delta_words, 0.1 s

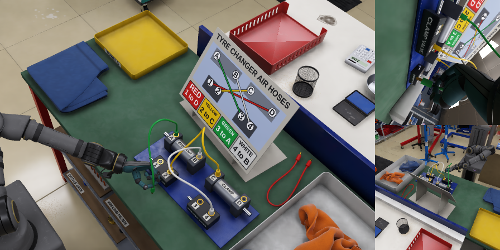R -55 1213 679, 58 31 -75, 80 -7 59, 0, tips 14 31 91, 15 46 92, 5 38 53. Base. Camera 1315, 3 80 61, 100 -4 0

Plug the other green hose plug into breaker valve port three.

R right 18 near 15 tipaway 1 ccw 1t501507497i501494497m500500500 B500500500
